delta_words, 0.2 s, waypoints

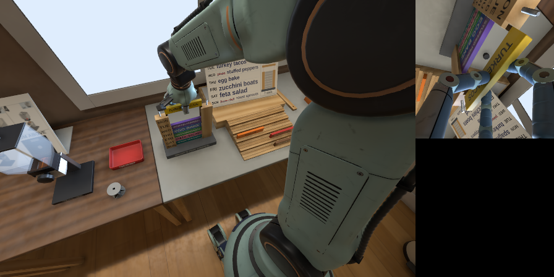R -94 427 448, -11 95 30, -33 -32 89, 34, tips 0 0 141, 30 21 147, -31 21 147. Base. Camera 692, 0 82 57, 100 0 0

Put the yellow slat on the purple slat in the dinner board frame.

R left 1 down 6 near 1 tipaway 0 close 15t500513490i496488498m505488497 B500500500
